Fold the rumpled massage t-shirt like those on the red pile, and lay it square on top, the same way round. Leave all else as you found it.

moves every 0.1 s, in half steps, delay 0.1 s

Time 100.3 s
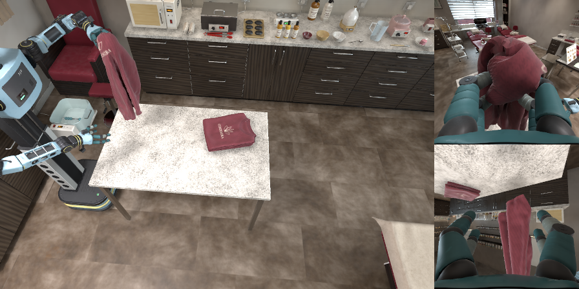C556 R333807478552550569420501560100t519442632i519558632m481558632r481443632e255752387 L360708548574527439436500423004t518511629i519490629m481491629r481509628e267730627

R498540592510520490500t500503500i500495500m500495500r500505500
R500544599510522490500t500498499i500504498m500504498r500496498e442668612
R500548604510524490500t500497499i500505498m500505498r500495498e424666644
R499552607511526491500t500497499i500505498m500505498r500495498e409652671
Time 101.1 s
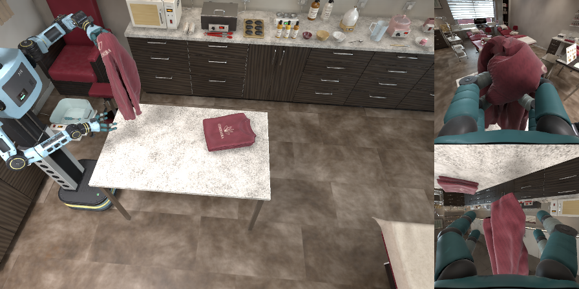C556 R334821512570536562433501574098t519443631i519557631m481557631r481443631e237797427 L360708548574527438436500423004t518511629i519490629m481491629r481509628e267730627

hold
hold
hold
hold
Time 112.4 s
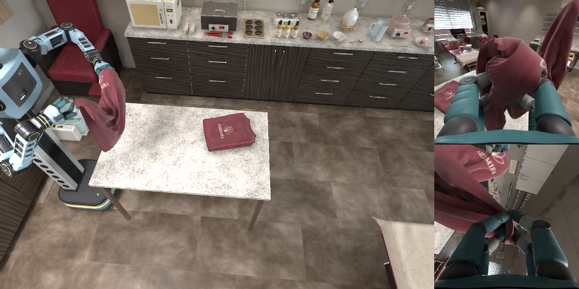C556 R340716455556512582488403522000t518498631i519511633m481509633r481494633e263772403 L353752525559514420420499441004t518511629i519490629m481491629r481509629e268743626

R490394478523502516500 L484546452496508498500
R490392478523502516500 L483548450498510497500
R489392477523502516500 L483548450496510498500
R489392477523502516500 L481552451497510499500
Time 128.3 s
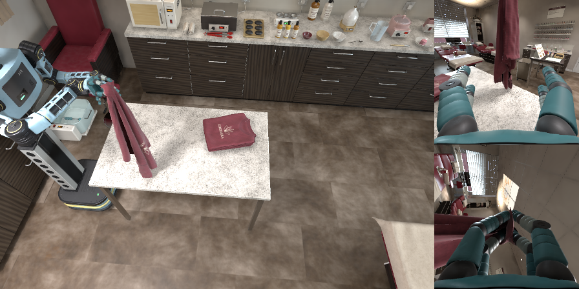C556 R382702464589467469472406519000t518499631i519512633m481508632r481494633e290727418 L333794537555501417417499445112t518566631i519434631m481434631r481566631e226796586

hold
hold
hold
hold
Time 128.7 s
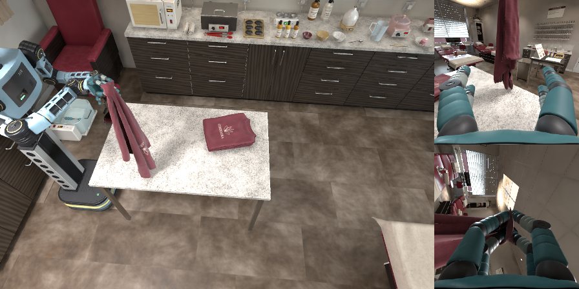C556 R382702464589467469472406519000t518499631i519512633m481508632r481494633e290727418 L333794537555501417417499445112t518566631i519434631m481434631r481566631e226796586

hold
hold
hold
hold
hold
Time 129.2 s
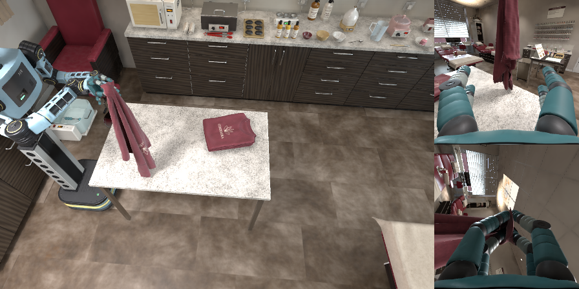C556 R382702464589467469472406519000t518499631i519512633m481508632r481494633e290727418 L333794537555501417417499445112t518566631i519434631m481434631r481566631e226796586

hold
hold
hold
hold
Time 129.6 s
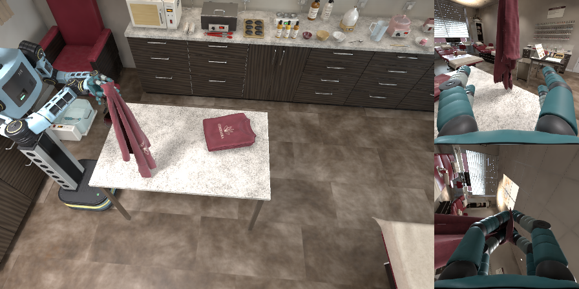C556 R382702464589467469472406519000t518499631i519512633m481508632r481494633e290727418 L333794537555501417417499445112t518566631i519434631m481434631r481566631e226796586

hold
L515506475502506499500t500498500i500502500m500501500r500499500
L534514450502510499500t500496501i500506502m500505502r500495502e555514480
L549522432503514501500t500497500i500503500m500503500r500497500e576516468
R499500498 L556524426503514501500t500495501i500508502m500508502r500492502e582518446
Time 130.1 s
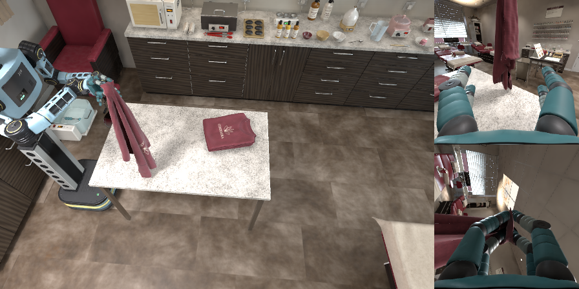C556 R382702464589467469472406519000t518499631i519512633m481508632r481494633e290727418 L336795533552501415415500448111t518564631i519436632m481436632r481564632e233798583

L556522426504514502500t500499499i500501499m500502499r500499499e583516420
L541514439504512502500t500495501i500507502m500506502r500494502e564512423
L522506462t500501499i500498499m500497499r500503499
Lm500498499r500502499
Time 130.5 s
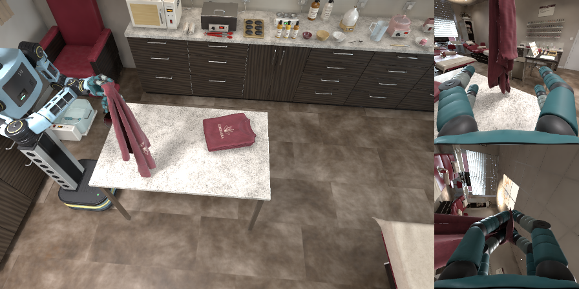C556 R382702464589467469472406519000t518499631i519512633m481508632r481494633e290727418 L344799523546502411411500454104t518561631i519440632m481440632r481560632e242800574

hold
Lr500501499
hold
hold
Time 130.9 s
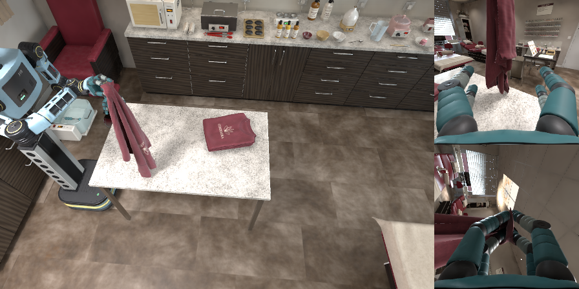C556 R382702464589467469472406519000t518499631i519512633m481508632r481494633e290727417 L345799520545503411411500455107t518562631i519439631m481439631r481562631e244800571

hold
hold
hold
hold
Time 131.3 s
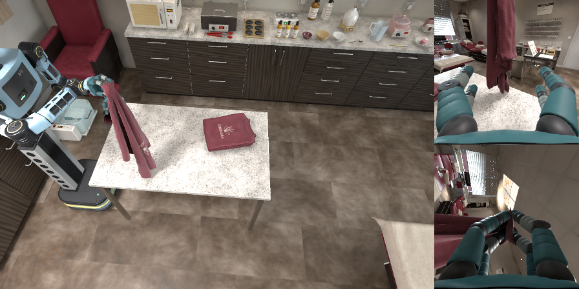C556 R382702464589467469472406519000t518499631i519512633m481508632r481494633e290727418 L346799520545504411411500455107t518562631i519439631m481438631r481561631e244800571

hold
hold
R497498499
hold
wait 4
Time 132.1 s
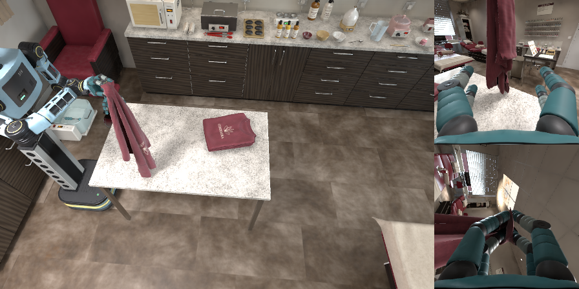C556 R382702464589467469472406519000t518499631i519512633m481508632r481494633e290727418 L346799520545504411411500455107t518562631i519439631m481438631r481561631e244800571

hold
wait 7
R488498500 L496500500499502503500t500497501i500502501m500502501r500498501
R480498498499498498500 L497500502499504503500t500493502i500508502m500508502r500492502
R472498495499496498500 L495500503499508505500t500497501i500503501m500503501r500497501
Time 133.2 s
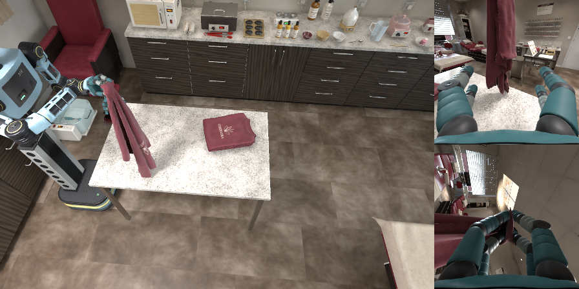C556 R381702464589467469472406519000t518499631i519512633m481508632r481494633e290727417 L345799521545504411411499455105t518561631i519439632m481439632r481561632e244800571

R467498496500494500500 L493498504500510507500t500494501i500510502m500510502r500490502
R465496495500494500500 L493498504499512510500t500501500i500500499m500500499r500500499
R462496494500492500500 L493498504499512510500t500494500i500509501m500509501r500491501
R459498494500492500500 L493498504499514510500t500501499i500498499m500498499r500502499
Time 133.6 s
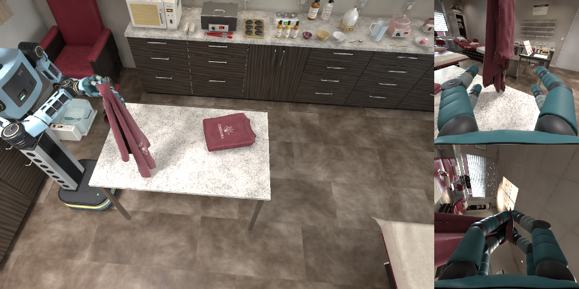C556 R376702463590467473471406518000t518499631i519512633m481508632r481494633e287728412 L345799521538505408408494461094t518556632i519446633m481446633r481554633e247800574

R457498493500492500500e481496472 L491498505499514510500t500494500i500508501m500508501r500492501
R455498494499492498500 L491498505499514510500t500501499i500499499m500499499r500501499
R452498493499492498500 L490498503500516512500t500495500i500508500m500508500r500492500
R450498494499492498500 L490498503500516512500t500501500i500497499m500496499r500504499
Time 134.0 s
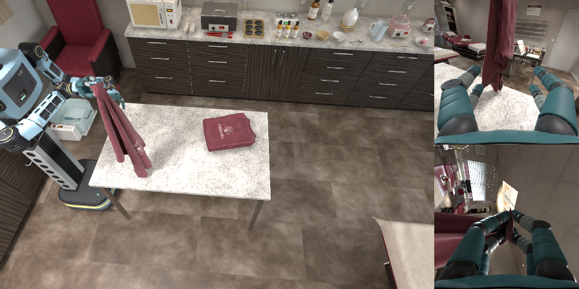C556 R370702462592467477470406517000t518499631i519512633m481508632r481494633e285727408 L344799522531506405406489468087t518553632i519450633m481449633r481551633e249800576

R450498494500492500500 L490498503500516512500t500495500i500504500m500504500r500496500
R451498496500492500500 L491498505498516513500t500502499i500495498m500495498r500505498
R451498496500492500500 L491498505498516513500t500502499m500495498r500505498
R450496494499492498500e475496473 L491498505498516513500t500498500i500503500m500502500r500498500
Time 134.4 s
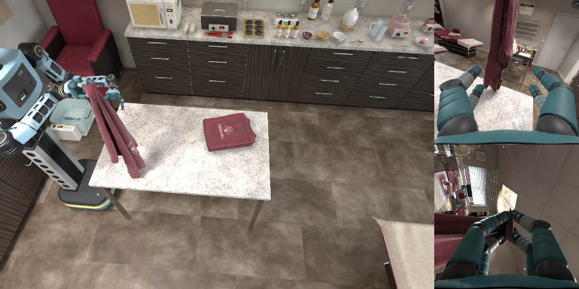C556 R362702461593467482470406515000t518499631i519512633m481508632r481494633e281728403 L342799522522508403404482477085t518551631i519450632m481450632r481550632e253798578

R451498491499492498500 L491498505500516512500t500499500i500499500m500499500r500501500
R454498492500492500500 L493498504500516512500t500495501i500506501m500506501r500494501
R455498494500492500500 L494498506500516512500t500500499i500500499m500501499r500499499
R456498496500492500500 L494500506499514510500t500497500i500504500m500504500r500496500
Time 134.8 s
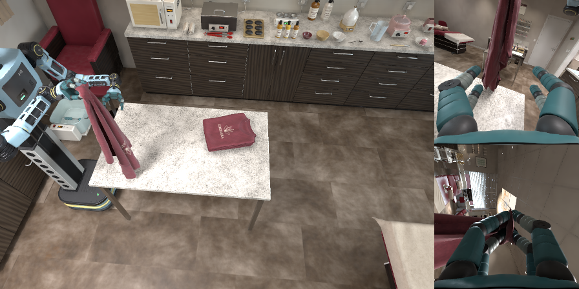C556 R353702460594467487469406513000t518499631i519512633m481508632r481494633e275728397 L341799523511508401404474487081t518549632i519452632m481451632r481549632e258796580

R458500495500492500500 L494498506499514510500t500500499i500499499m500500499r500500499
R462500494500492500500 L493500504499512510500
R465498495499494498500 L493498504499512510500t500499500i500500499
R467498496499494498500 L492500502500510507500t500501500i500499500
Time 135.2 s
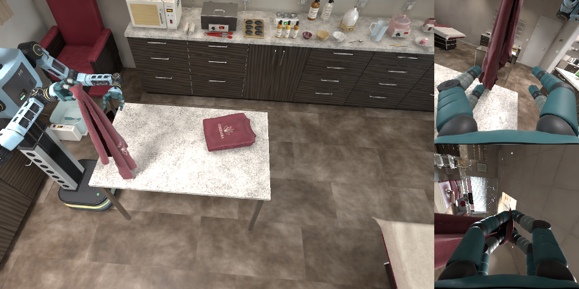C556 R347703460594467492468406512000t518499631i519512633m481508632r481494633e270728393 L340799524503508400405468495081t518548631i519451631m481451631r481549631e262795581

R473498497 L493498504499508505500i500501500
R481498499 L495498503500506504500t500501500i500499500
hold
hold
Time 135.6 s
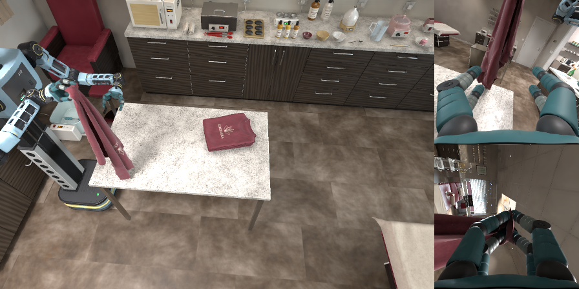C556 R344702459594467493468406512000t518499631i519512633m481508632r481494633e268729391 L340799524499507400406466498082t518549631i519451631m481451631r481549631e263794581

hold
hold
hold
hold
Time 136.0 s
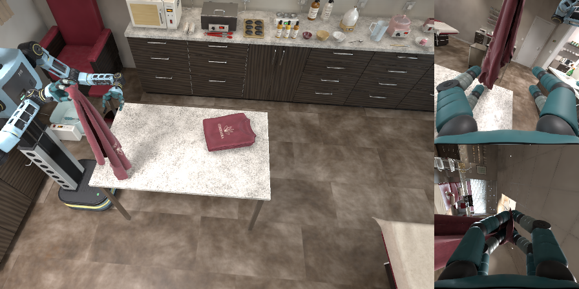C556 R344702459594467493468406512000t518499631i519512633m481508632r481494633e268729391 L340799524498508400406465499082t518549631i519451631m481451631r481549631e264794581

hold
hold
hold
hold
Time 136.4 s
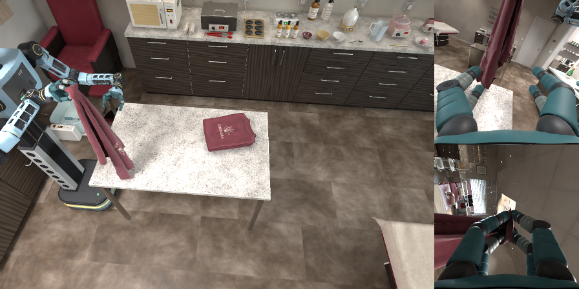C556 R344702459594467493468406512000t518499631i519512633m481508632r481494633e268729391 L340799524499508400406465499082t518549631i519451631m481451631r481549631e264794581

hold
hold
hold
hold
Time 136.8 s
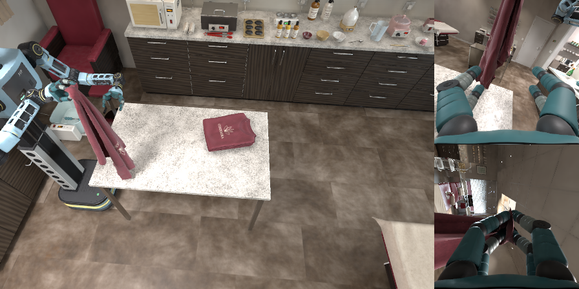C556 R344702459594467493468406512000t518499631i519512633m481508632r481494633e268729391 L340799524499508400406465499082t518549631i519451631m481451631r481549631e264794581

hold
hold
hold
hold
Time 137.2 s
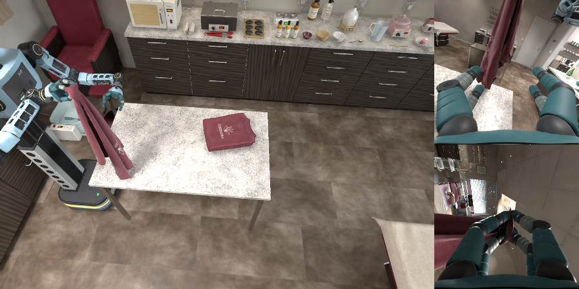C556 R344702459594467493468406512000t518499631i519512633m481508632r481494633e268729391 L340799524499508400406465499082t518549631i519451631m481451631r481549631e264794581

hold
hold
hold
hold
hold
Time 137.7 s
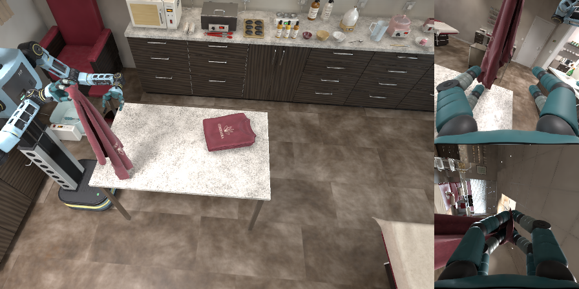C556 R344702459594467493468406512000t518499631i519512633m481508632r481494633e268729391 L340799524499508400406465499082t518549631i519451631m481451631r481549631e264794581

hold
hold
hold
hold
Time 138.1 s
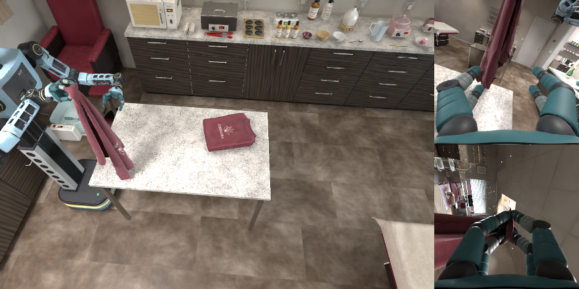C556 R344702459594467493468406512000t518499631i519512633m481508632r481494633e268729391 L340799524499508400406465499082t518549631i519451631m481451631r481549631e264794581

hold
L496498481499496498500t500497500i500504500m500504500r500496500
L494498462499492498500t500493501i500511501m500510501r500490501
L494498441500488500500t500498500i500503500m500503500r500497500
L491498429500484500500t500491500i500513500m500513500r500487500
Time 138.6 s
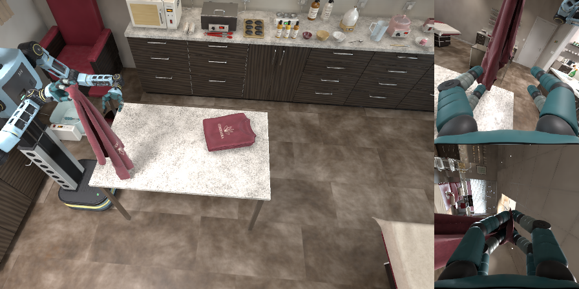C556 R344702459594467493468406512000t518499631i519512633m481508632r481494633e268729391 L340799519502508400406466495071t518544631i519457632m481457632r481543632e262795579

L491498417500482500500t500496500i500502500m500503500r500497500e468518456
L490496411500480500500t500495500i500508500m500508500r500492500e465518451
R496498500500498500500 L489496405500480500500t500487499i500520497m500519497r500481497e464516447
L489496402500478500500t500495500i500505500m500505500r500495500
